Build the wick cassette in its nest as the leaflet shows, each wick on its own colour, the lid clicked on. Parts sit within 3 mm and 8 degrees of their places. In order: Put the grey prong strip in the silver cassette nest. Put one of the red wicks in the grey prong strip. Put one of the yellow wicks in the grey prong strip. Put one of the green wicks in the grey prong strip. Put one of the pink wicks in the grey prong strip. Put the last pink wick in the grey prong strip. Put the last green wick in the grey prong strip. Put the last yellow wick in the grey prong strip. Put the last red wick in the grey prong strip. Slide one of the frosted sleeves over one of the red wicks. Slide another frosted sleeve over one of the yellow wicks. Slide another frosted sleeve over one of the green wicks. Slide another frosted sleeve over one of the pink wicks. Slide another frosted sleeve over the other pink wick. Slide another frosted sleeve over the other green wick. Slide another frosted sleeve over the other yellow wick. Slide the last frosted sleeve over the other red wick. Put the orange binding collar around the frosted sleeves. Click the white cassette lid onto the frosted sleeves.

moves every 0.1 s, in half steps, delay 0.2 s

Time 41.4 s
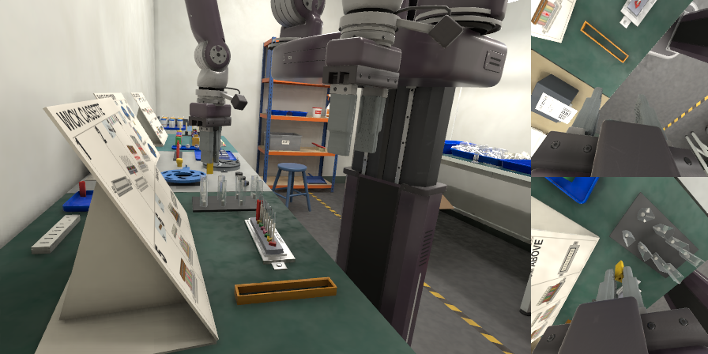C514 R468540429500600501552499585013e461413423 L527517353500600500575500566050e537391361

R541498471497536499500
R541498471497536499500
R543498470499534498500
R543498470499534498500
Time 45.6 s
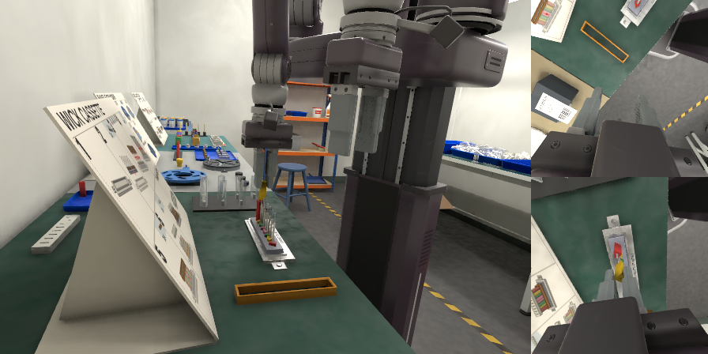C514 R498547408500600500597500525013e495421397 L527517352500600500575500566050e537391361

R501508502
R501512502
R501518502
R499522503
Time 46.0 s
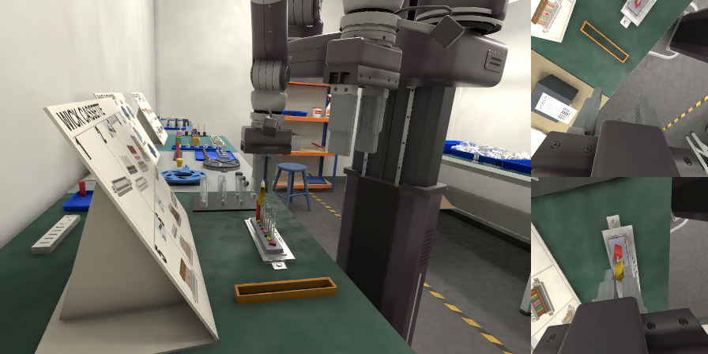C514 R498550408500600500597500525013e495424396 L527517352500600500575500566050e537391361

R501522502
R501522502
R501522502
R501516502
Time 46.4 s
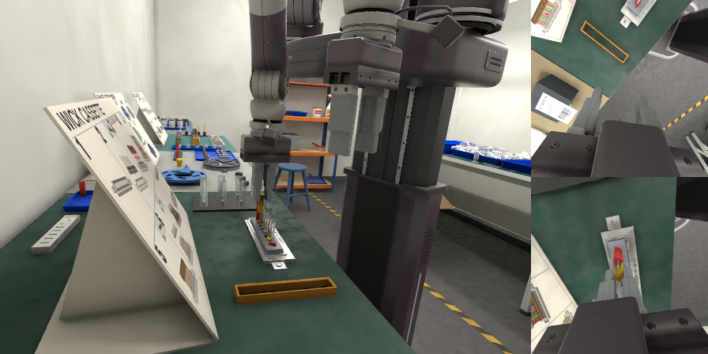C514 R498555408500600500597500525013e494430395 L527517352500600500575500566050e537391361

R501512502
hold
hold
hold
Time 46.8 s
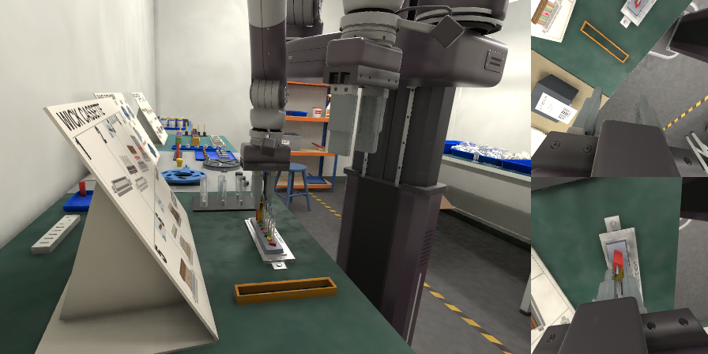C514 R498558408500600500597500525013e494433394 L527517352500600500575500566050e537391361

R501498502500500500515
R501498502500500500509
hold
R501500502
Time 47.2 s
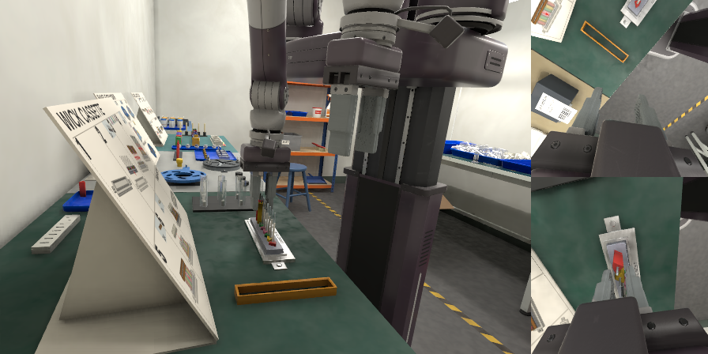C514 R498558408500600500597500525022e494433394 L527517352500600500575500566050e537391361

hold
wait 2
R501486502
R501472502
R501460502
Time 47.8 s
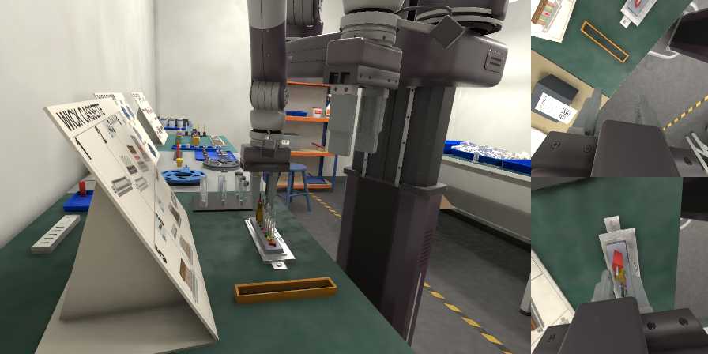C514 R498557408500600500597500525022e494432394 L527517352500600500575500566050e537391361

R497454504500496500500
R484460512500482500500
R469472519500470500505
R462478523502462499500
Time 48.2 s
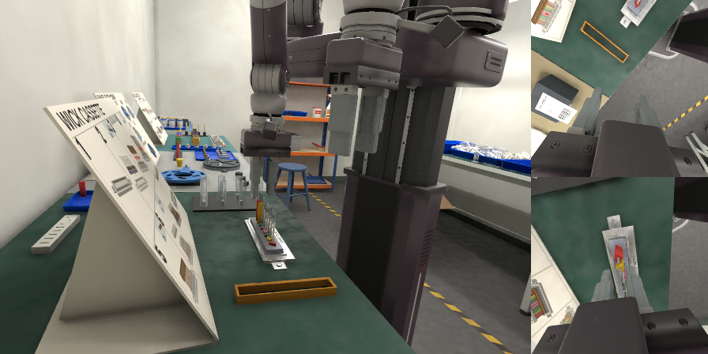C514 R496549409500600500595500530022e493423397 L527517352500600500575500566050e537391361

R461480525502460499500
R466486526500460500500
R470494526500462500505
R472498525501462502497
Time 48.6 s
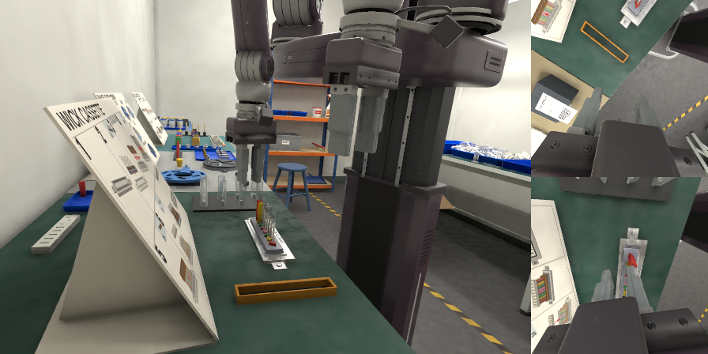C514 R488545413501600500583499556027e482419403 L527517352500600500575500566050e537391361

R472498525501462502500
R472498525501460502500
R472496525500460500500
R472496525500462500500
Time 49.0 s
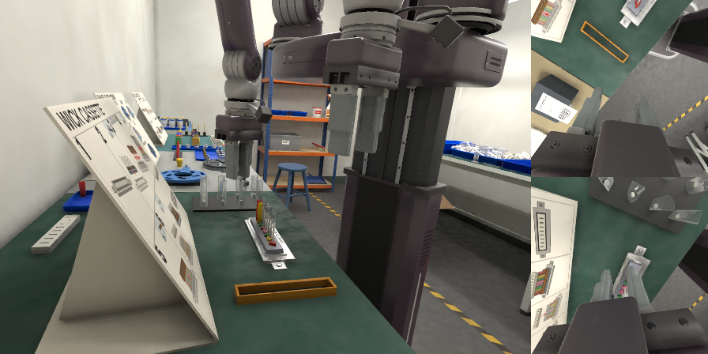C514 R482545418500600500564500577024e474419408 L527517352500600500575500566050e537391361

R472498525501462502500
R472498525501460502500
R472498525500460500500
R474498524500462500500
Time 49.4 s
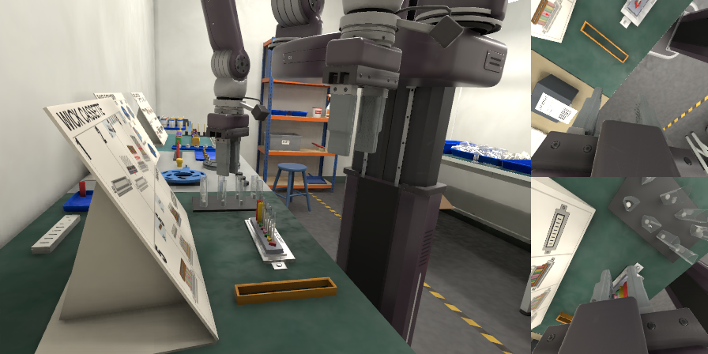C514 R476544423500600500542500591024e468418413 L527517353500600500575500566050e537391361

R475498526501462502500
R472496525501460502500
R472496525501460502500
R473498522501462502500
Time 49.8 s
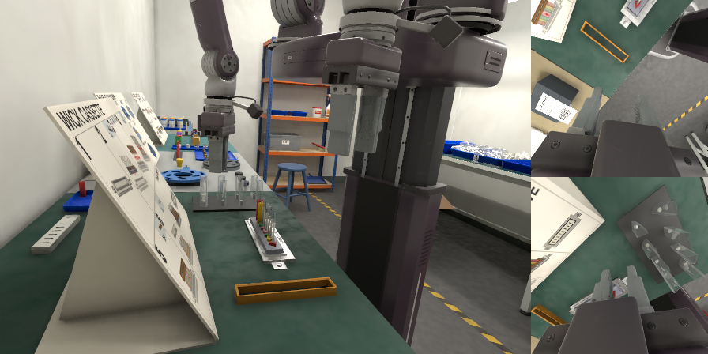C514 R469544428500600500511500599024e460418422 L527517353500600500575500566050e537391361

R473498522500462500500
R472498525500462500500
R472498525501460502500
R472498525501460502500
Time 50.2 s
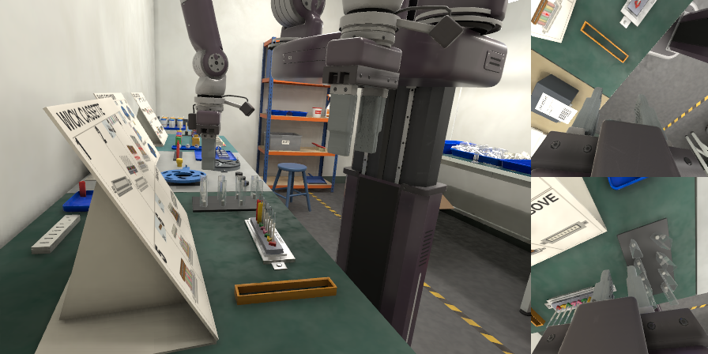C514 R464544432500600500486501599024e456417427 L527517353500600500575500566050e537391361

R472498525501462502500
R472500525501462502500
R473500522502462499500
R473498522502462499500
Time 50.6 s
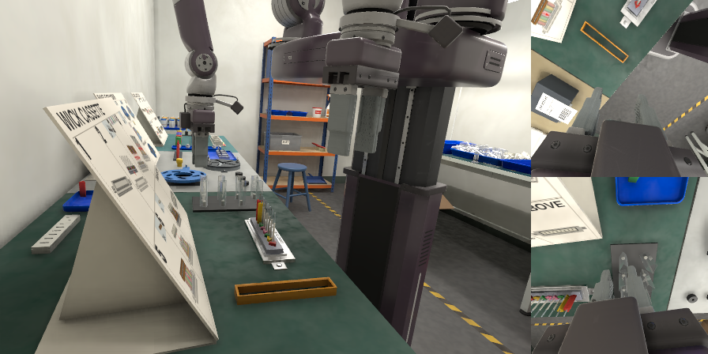C514 R457544438500600499454500589024e451417437 L527517353500600500575500566050e537391361

R471496523501460502500
R474498515501460502500
R476500505500462500500
R474504497500462500500
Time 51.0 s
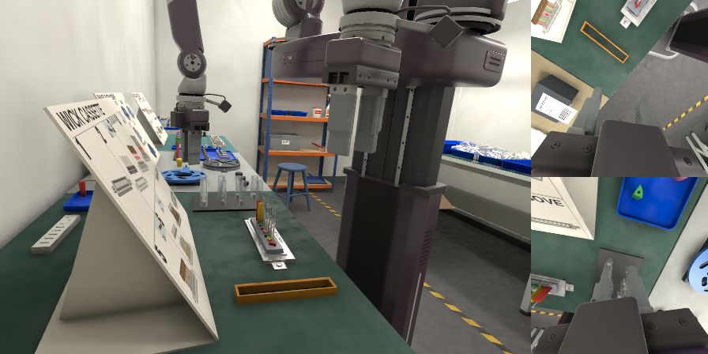C514 R451544442500600500431500572024e449417442 L527517353500600500575500566050e537391361

R473504495501462502500
R471504492501460502500
R475504490500460500500
R475506490500462500500
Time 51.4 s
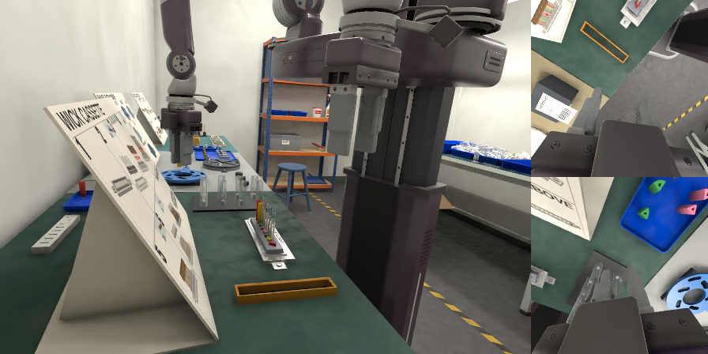C514 R444545441500600500413500549024e448418442 L527517353500600500575500566050e537391361

R474506493500462500500e484508494 Le501500502
R475506494500462500500
R477504493499462503500
R476504492499460503500
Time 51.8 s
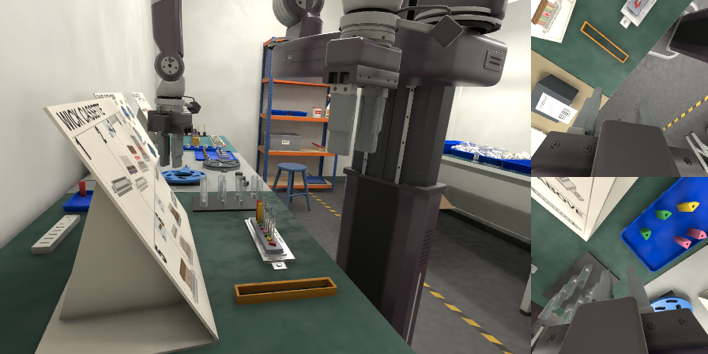C514 R439546439501600500403501523024e445420441 L527517353500600500575500566050e537391361

R476502492500460500500
R474504493500462500500e492508497
R474504493500462500500e498510501 Le497500499
R473504491498462501500e501510502
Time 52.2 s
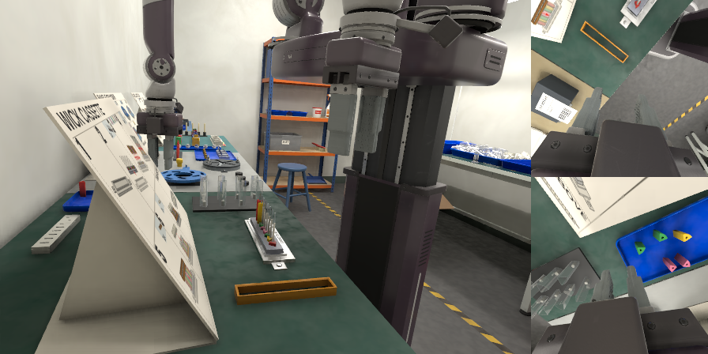C514 R434547438500600500400500497024e443421441 L527517353500600500575500566050e537391361

R473502491498462501500e500510500 Le499500498
R474504493500460500500
R474502493500460500500
R474504493498460501500
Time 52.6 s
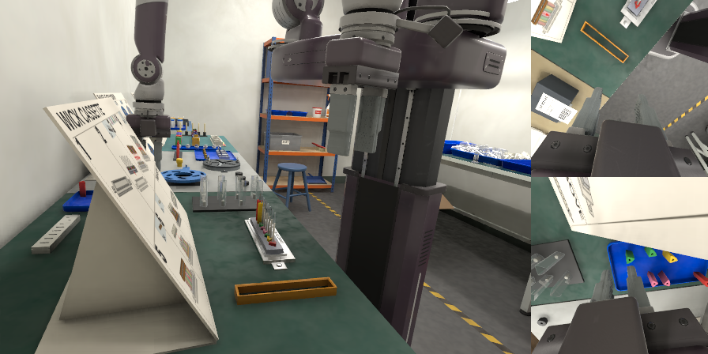C514 R428549436500600500405500469024e443423440 L527517353500600500575500566050e538391361

R472504493498462501500
R474504493501462502500
R474504493501462502500
R476506492500462500500
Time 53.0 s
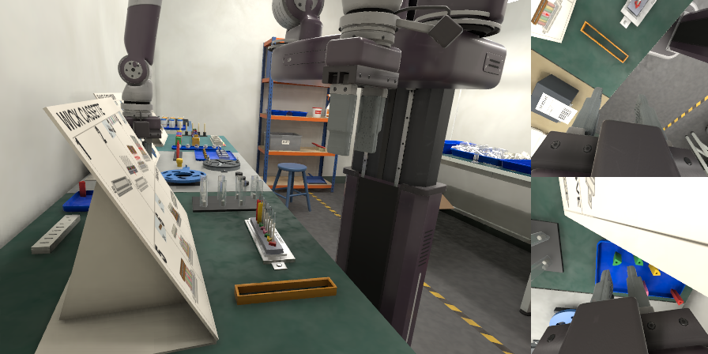C514 R421550434500600500420500440024e442426440 L527517353500600500575500566050e537391361

R479508493500466500500
R483516493499480503500
R490524494
R493522495
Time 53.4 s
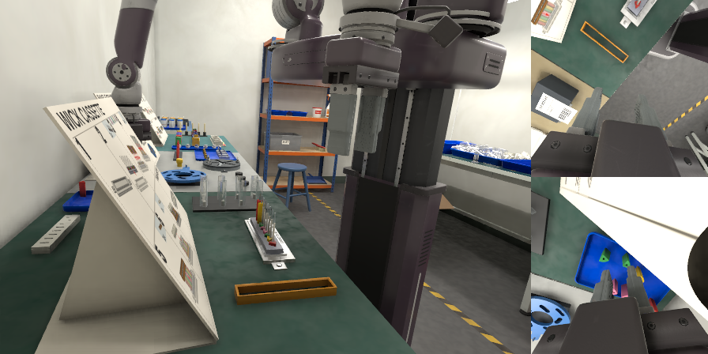C514 R416553432500600500436500423024e440430439 L527517353500600500575500566050e538391361

R496516495500500500500
hold
hold
hold
